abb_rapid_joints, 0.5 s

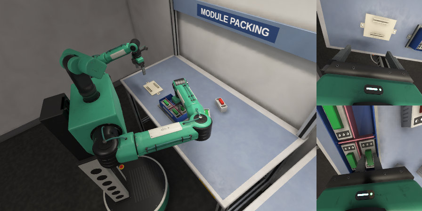R joints 85 5 -97 89 85 -82 -19, 522 103 926, -1 0 -100, 97 25 -1, 23. L joints -33 74 49 127 88 -110 -139, 354 503 1052, 0 0 -100, 24 -97 0, 110. Torso joints 663. Base. Camera 241 -691 1844, 11 69 -71, 94 -30 -15
T_ROB_R: MoveAbsJ [84.9,4.7,-96.9,89.1,85.3,-82.5,-19.4], vmax, fine, tool0;
T_ROB_R: g_MoveTo 23.3;
T_ROB_L: MoveAbsJ [-32.7,74.4,48.7,127.3,88.3,-109.9,-139.2], vmax, fine, tool0;
T_ROB_L: g_MoveTo 109.6;
Set_torso [663.3];
Set_base [0.0,0.0,0.0];

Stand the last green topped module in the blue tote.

T_ROB_R: MoveAbsJ [87.9,6.9,-93.4,89.2,88.1,-85.8,-14.4], vmax, fine, tool0;
T_ROB_L: MoveAbsJ [-32.6,74.5,48.7,127.4,88.3,-109.9,-139.1], vmax, fine, tool0;
